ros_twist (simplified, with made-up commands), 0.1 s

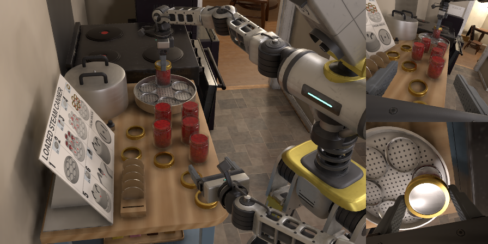R 94 -783 125, 2 0 -100, -44 -90 -1, 70. L 341 -125 177, -24 -96 -17, -97 25 -1, 94. Base. Camera 840 491 891, -45 -67 -59, -83 55 1

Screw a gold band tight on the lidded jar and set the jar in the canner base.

right_twist: {linear: {x: -0.001, y: 0.000, z: -0.009}, angular: {x: 0.00, y: 0.00, z: 0.00}}
right_gripper: {position: 0.058}
left_twist: {linear: {x: 0.000, y: 0.000, z: 0.000}, angular: {x: 0.00, y: 0.00, z: 0.00}}
left_gripper: {position: 0.094}
cmd_vel: {linear: {x: 0.000, y: 0.000}, angular: {z: 0.00}}
